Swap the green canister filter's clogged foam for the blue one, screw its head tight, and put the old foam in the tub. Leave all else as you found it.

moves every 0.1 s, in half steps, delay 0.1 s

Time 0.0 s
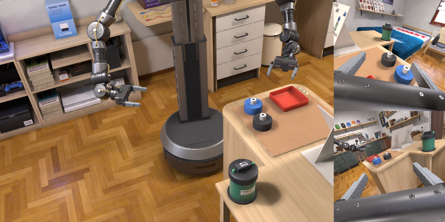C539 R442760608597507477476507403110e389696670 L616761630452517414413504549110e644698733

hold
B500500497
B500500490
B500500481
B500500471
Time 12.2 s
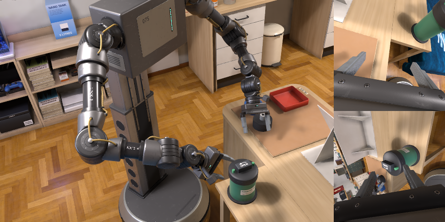C539 R529749471566569530440573466066e422689449 L572785553504572431406478472110e560713660

R539496531525546543500 L446502433
R535498533523548543500 L447500431
R531502530520550541500 L450498433498502498500
R528502528518552540500 L452498432493502495500
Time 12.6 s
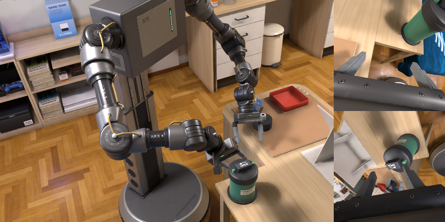C539 R538748478551583524414552504066e442687451 L561785538502574433406478472110e557719647

R526506526516554540500 L454498434491502493500
R524508525512556539500e594472533 L456496438489502492500
R518512526508556537500e592456531 L461496441484502488500
R515514522504558538500e588448533 L463498445480502485500
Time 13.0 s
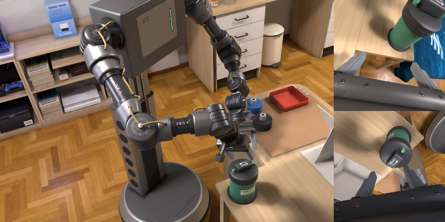C539 R544750484533593518414523545066e462684458 L551785523504570428405481475110e551724637

R511516517501560534500e585448538 L470498450477500481500
R508516513497560533500e577450543 L473498455475500479500
R503516508494556529500e572456548 L483498464472502478500
R501518504491552524500e562464547 L490498471470502478500
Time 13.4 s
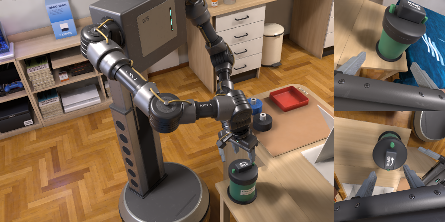C539 R546753487514599508439502579066e480673466 L544784512512556418403489479110e542729631

R500514502492540517500e546472540 L495498482475502481500
R498510500494528511500e533484530 L497500490482502487500
R498504498495514507500e517490518 L499500496491500491500
R498502500498504502500
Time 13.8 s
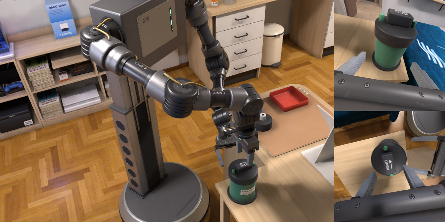C539 R546756488501600501466500594066e491667474 L542784507516539409402499482110e536732628

R500500500
hold
R500502500 L500500498
R498518498 L503506481
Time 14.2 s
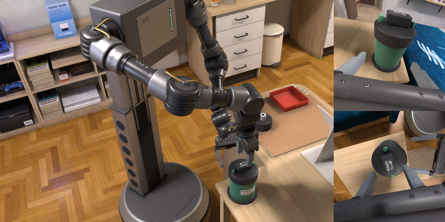C539 R546757488500600500468500595066e492667475 L542784507517537409402500482110e535732628

R497534494500498500500 L507512463
R497542492 L507518450
R499544494 L508520444
R500540498 L508520446
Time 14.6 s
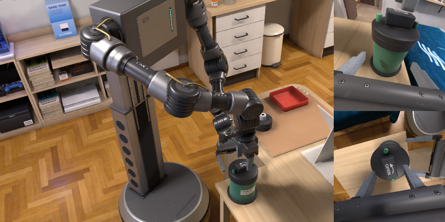C539 R546763487500600500467500594066e491670477 L543787500517537409402500482110e534732620

R500530502 L509518452500500502500
R498516502 L508516458
R500506500 L507516463
L507514465
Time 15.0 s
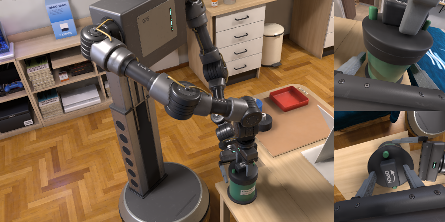C539 R546769487500600500467500594066e492674479 L545791490517537409402499482110e531729605

L504512471
L502506484
hold
hold
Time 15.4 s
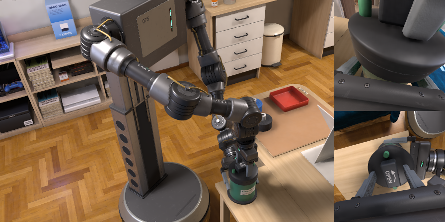C539 R546770487500600500467500594066e492674480 L546793483517537409402499482110e528727595

hold
R500500500500500500460 L500500500500500500480
R500500500500500500460
R500500500500500500460
